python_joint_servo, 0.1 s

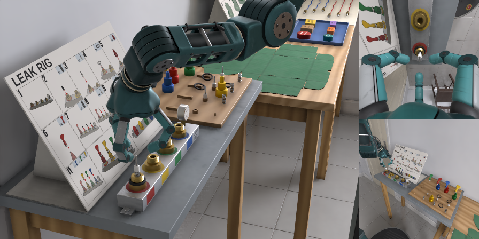R joints -44 28 69 -40 -93 -97, 459 269 93, 0 0 -100, -73 68 0, 46, tips 0 -31 136, 27 16 136, -27 16 136. Torso joints 842. Base. Camera 262 1167 605, 11 -90 -43, -99 -12 0
arm.servo_j([-0.770, 0.485, 1.202, -0.699, -1.622, -1.684])
arm.gripper.move(0.046)
arm.move_thumb(0.000, -0.031, 0.136)
arm.move_index(0.027, 0.016, 0.136)
arm.move_middle(-0.027, 0.016, 0.136)
torso.move(0.842)
base.move(0.000, 0.000, 0.000)

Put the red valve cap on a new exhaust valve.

arm.servo_j([-0.770, 0.489, 1.258, -0.702, -1.670, -1.725])
arm.move_middle(-0.026, 0.015, 0.136)
